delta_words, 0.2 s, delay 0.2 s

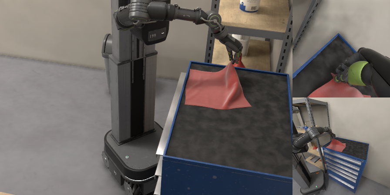R 403 921 1597, 0 100 0, 98 0 -20, 0, tips 18 48 112, 25 66 113, 6 59 116, -11 57 112, -28 73 99. Camera 1976, 1 58 81, 100 -2 0

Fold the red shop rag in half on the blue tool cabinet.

R left 98 up 20 away 17 tipaway 1 tipleft 5t500513495i500497500m499488497r500496500l500502500
